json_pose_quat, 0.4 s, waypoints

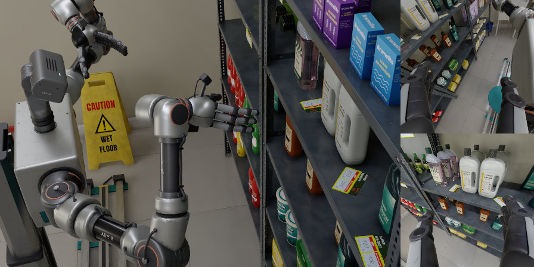R 549 -309 1508, 89 28 -37, 32 -95 4, 126, tips 0 -75 145, 23 74 147, 0 74 147, -23 74 147. L 267 194 1437, 41 -72 -56, -91 -30 -28, 126, tips 0 76 145, 23 -74 147, 0 -74 147, -23 -74 147. Base. Camera 218 -1418 2306, 17 78 -60, 96 -26 -6
{"right": {"position": [0.549, -0.309, 1.508], "rotation": [0.074, -0.813, -0.145, -0.559], "gripper": 0.126, "thumb": [0.000, -0.075, 0.145], "index": [0.023, 0.074, 0.147], "middle": [0.000, 0.074, 0.147], "ring": [-0.023, 0.074, 0.147]}, "left": {"position": [0.267, 0.194, 1.437], "rotation": [0.164, 0.675, -0.569, 0.440], "gripper": 0.126, "thumb": [0.000, 0.076, 0.145], "index": [0.023, -0.074, 0.147], "middle": [0.000, -0.074, 0.147], "ring": [-0.023, -0.074, 0.147]}, "base": [0.000, 0.000, 0.000]}

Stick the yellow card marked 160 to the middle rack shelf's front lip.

{"right": {"position": [0.559, -0.317, 1.512], "rotation": [0.078, -0.812, -0.115, -0.567], "thumb": [0.000, -0.073, 0.145], "index": [0.023, 0.071, 0.147], "middle": [0.000, 0.072, 0.147], "ring": [-0.023, 0.072, 0.147]}, "left": {"position": [0.266, 0.193, 1.437], "rotation": [0.163, 0.675, -0.569, 0.441]}}
